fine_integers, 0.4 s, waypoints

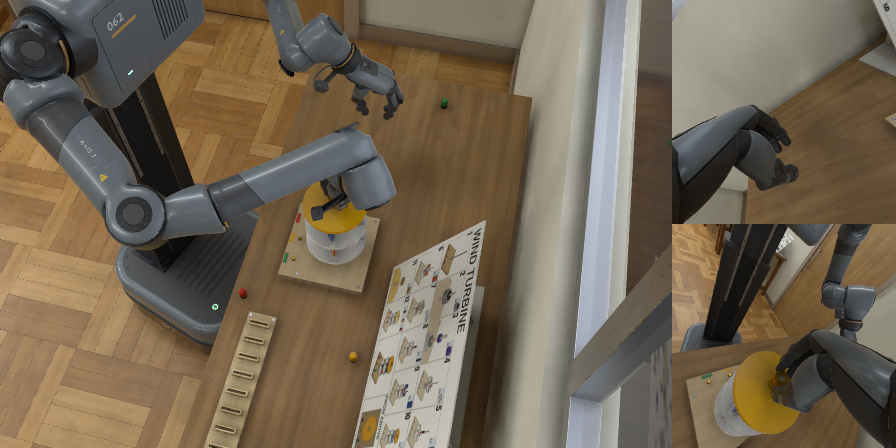R 503 -1 224, -3 2 -100, -82 57 4, 19, tips 16 28 123, 25 64 125, 6 63 124, -13 40 59. L 434 262 156, 3 2 -100, -89 -46 -3, 30, tips 17 -23 124, 26 -70 125, 6 -70 124, -13 -40 67. Base. Camera 904 -566 1337, -29 40 -87, 84 55 -2
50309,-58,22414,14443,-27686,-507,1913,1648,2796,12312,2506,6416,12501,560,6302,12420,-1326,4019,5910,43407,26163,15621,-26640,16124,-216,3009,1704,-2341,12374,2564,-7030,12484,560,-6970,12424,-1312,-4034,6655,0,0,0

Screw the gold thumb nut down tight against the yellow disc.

50240,-77,22399,7135,-30539,-527,368,1956,5308,11467,2405,5014,12000,560,5151,11980,-1331,4160,5718,43426,26143,15613,-26638,16123,-211,3015,1714,-2337,12371,2518,-7040,12481,560,-6976,12421,-1318,-4033,6617,-4,0,-4
